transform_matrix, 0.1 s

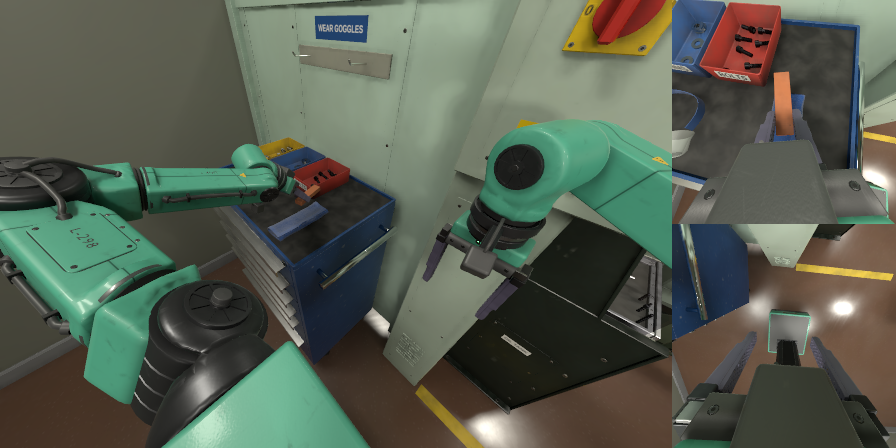R 383 78 175, 0 0 -100, 0 -100 0, 80. L 414 551 98, 62 18 -76, 28 -96 -1, 24. Camera 109 64 502, 50 54 -68, 74 -68 0
right matrix: 1.000 -0.001 -0.003 0.383 -0.001 -1.000 -0.003 0.078 -0.003 0.003 -1.000 0.175; gripper: 0.080
left matrix: 0.733 0.276 0.621 0.414 0.207 -0.961 0.184 0.551 0.647 -0.006 -0.762 0.098; gripper: 0.024

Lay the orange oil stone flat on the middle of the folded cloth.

right matrix: 1.000 0.000 -0.001 0.383 0.000 -1.000 -0.002 0.078 -0.001 0.002 -1.000 0.175
left matrix: 0.756 0.175 0.631 0.381 0.134 -0.985 0.112 0.555 0.641 0.000 -0.767 0.067; gripper: 0.000
